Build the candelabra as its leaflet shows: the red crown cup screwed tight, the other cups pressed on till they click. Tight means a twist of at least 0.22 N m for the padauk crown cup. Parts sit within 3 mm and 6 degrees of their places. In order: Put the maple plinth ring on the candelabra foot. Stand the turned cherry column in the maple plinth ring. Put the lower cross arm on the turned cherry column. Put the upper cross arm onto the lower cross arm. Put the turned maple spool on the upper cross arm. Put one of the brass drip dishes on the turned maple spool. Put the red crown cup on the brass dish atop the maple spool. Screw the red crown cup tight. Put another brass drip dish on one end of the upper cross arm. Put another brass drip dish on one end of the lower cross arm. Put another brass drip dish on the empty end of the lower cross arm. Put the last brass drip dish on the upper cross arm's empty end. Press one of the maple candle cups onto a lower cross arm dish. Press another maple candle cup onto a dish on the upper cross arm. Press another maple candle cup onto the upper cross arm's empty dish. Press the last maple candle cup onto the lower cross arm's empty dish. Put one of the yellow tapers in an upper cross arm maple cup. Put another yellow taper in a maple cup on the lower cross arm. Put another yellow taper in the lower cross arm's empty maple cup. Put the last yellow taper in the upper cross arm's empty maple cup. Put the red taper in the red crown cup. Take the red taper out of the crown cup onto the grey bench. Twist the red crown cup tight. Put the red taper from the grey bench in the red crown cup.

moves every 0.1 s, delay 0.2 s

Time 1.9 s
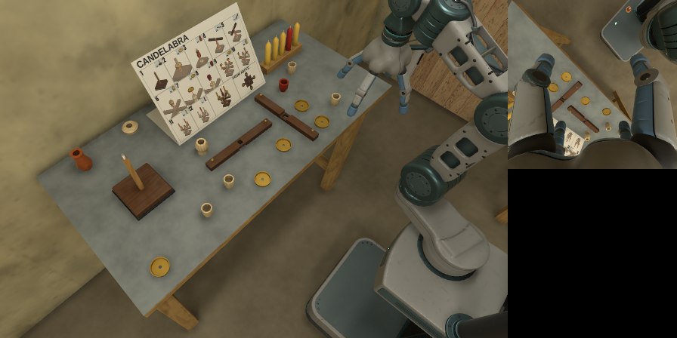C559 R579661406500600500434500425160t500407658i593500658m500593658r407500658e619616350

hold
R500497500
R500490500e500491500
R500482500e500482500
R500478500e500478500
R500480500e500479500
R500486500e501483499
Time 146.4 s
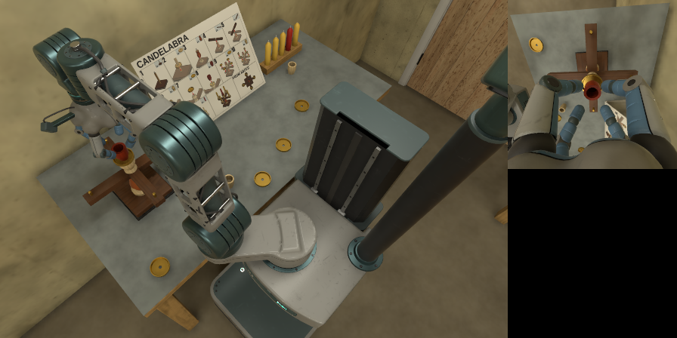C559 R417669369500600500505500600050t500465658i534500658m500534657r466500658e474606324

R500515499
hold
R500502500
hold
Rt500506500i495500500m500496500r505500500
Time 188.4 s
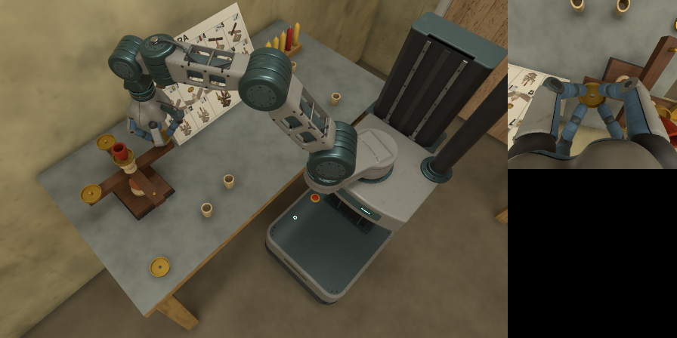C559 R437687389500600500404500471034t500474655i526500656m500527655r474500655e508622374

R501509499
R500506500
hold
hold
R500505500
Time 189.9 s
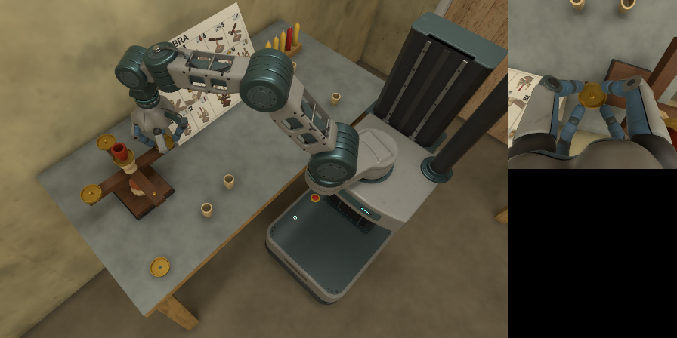C559 R438694389500600500404500471048t500466658i534500657m500534658r466500658e508622373

R502476495500498500500
R506467483500496500500r501500500
R510465468500493500500
R508473453500490500500
R505485443500488499500
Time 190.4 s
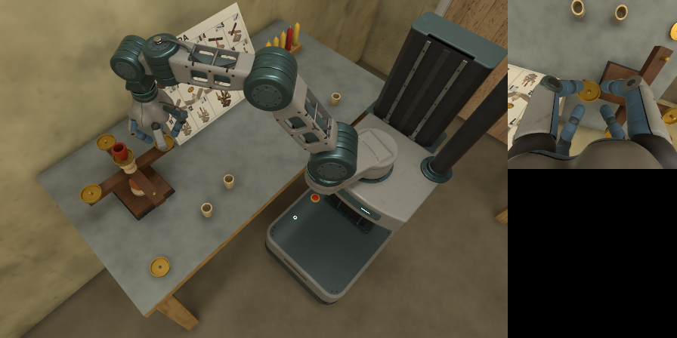C559 R440681382500600500406500465048t500466658i534500658m500534658r467500658e512619370

R499499439500487499500
R496510438500487500500t500495500i505500500m500505500r495500500
R493519440500488500500
R492525442500488500500
R493532446499488500500
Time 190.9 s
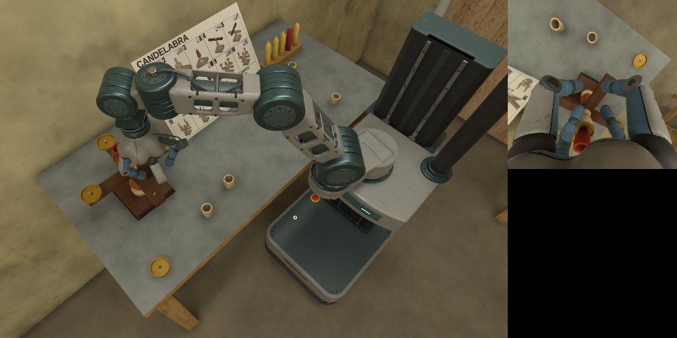C559 R440682351500600500416500445055t500463658i537500658m500537658r464500658e512620356

R494537449499489500500r499500500
R496542453500490501500
R497547456500490501500
R498549460499491500500
R498548464499493500500
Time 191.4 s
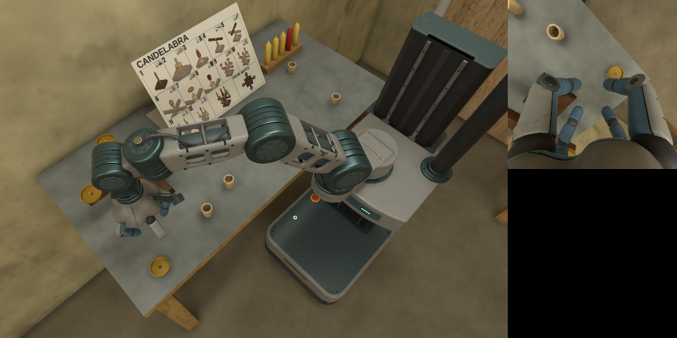C559 R438702324500600501429501429058t500461658i539500658m500539658r462500658e506629343

R499541470499495501500
R500532476499497501500
R500517487500498501500
R499506497
hold
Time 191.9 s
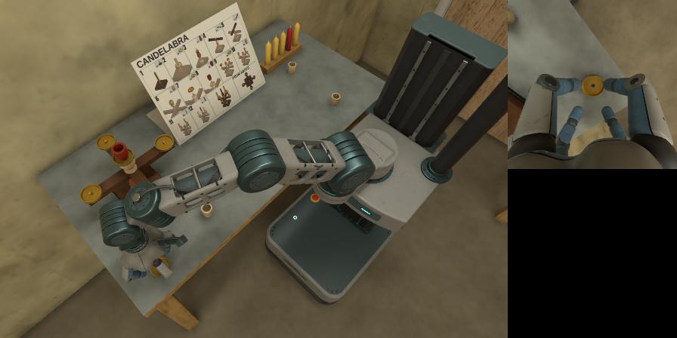C559 R437721310501600500436501423058t500461658i539500658m500539658r462500658e502639335

hold
hold
R500500500
R502505501
R504514502
R504520502
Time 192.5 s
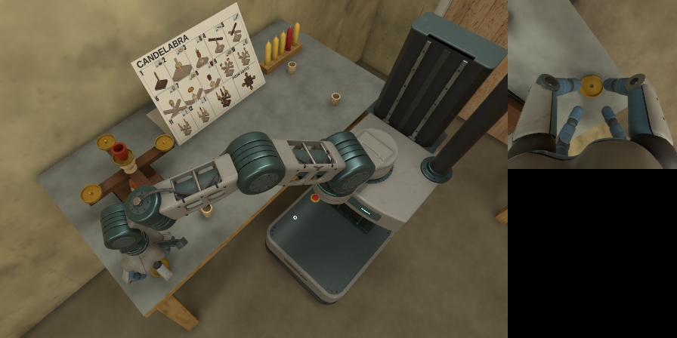C559 R437722310500600500436500423058t500461658i539500658m500539658r462500658e503639335

R502520501e499507497
R500514500e499507497
R500507499e500504498
Re500501500
hold
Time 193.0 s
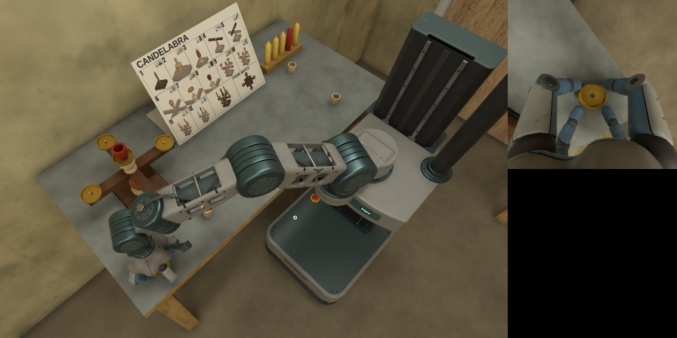C559 R439730310500600500436500423058t500461658i539500658m500539658r462500658e502642334

Rt500506500i495500500m500495500r505500500
hold
Rt500506500i495500500m500495500r505500500
Rt500507499i495500500m500495500r505500500
Rt500501499i495500500m500499500r501500500
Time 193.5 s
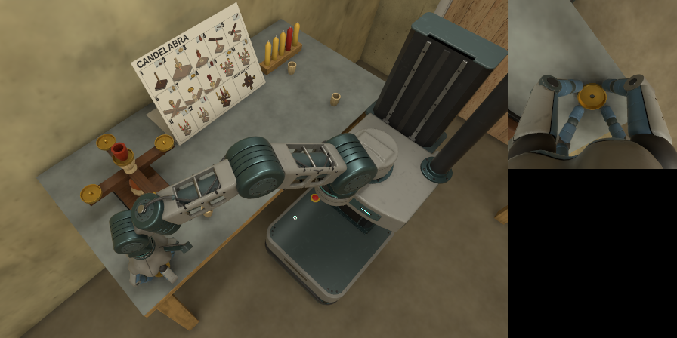C559 R438730310500600500436500423050t500466658i535500658m500535658r465500658e502642334

Rt500504498i495500498m500495498r505500498
R500501500t500508497i490500496m500488496r511500496
Rt500512496i485500493m500483493r517500493
Rt500507498i491500496m500489496r511500496
Rt500504499i495500498m500493498r506500498
R500503500t500501500i497500500m500497500r503500500
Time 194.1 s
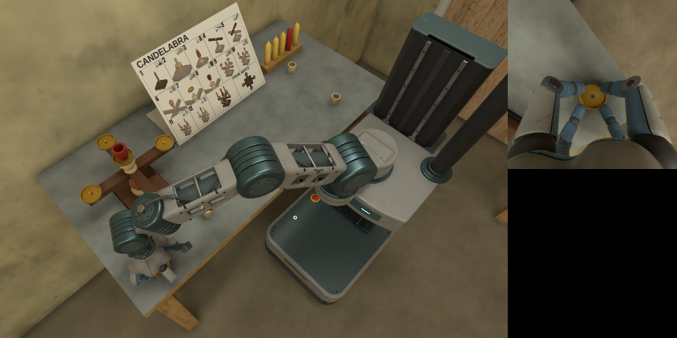C559 R438730310500600500436500423033t500475655i526500655m500526655r474500655e502641335

Rt500502500i496500499m500496499r504500499
R500502500t500503499i495500498m500495498r505500498
Rt500504499i494500498m500493498r506500498
Rt500504498i492500497m500492497r508500497
Rt500505498i491500497m500491497r509500497
Rm500490496r509500496
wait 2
R500495500
R500487501500501500500
R500475503500504500500
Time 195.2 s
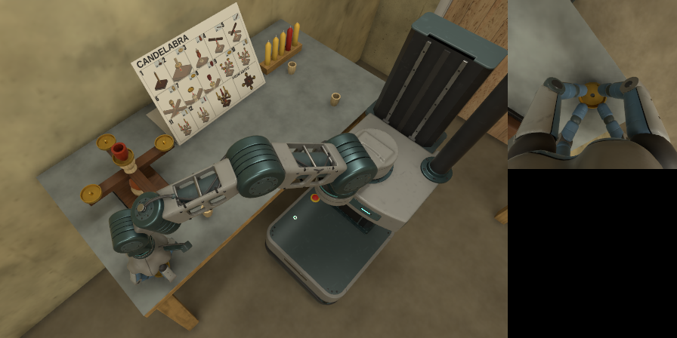C559 R438729310500600500436500423033t500474656i526500655m500526656r474500655e502641335

R500466507500508500500
R498457514500512500500
R497451520500515500500
R497449526500517499500
R498451531500519499500
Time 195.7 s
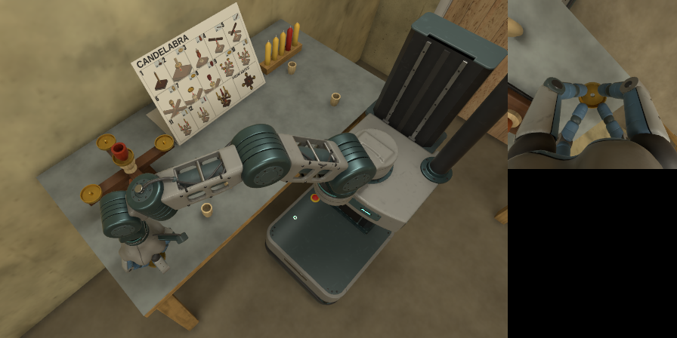C559 R438710316499600500424499435033t500474656i526500656m500526656r474500655e506633339

R497456538500519499500
R498461542500517500500
R499472544500515500500
R501483542500512499500
R503495537500508499500t500506498
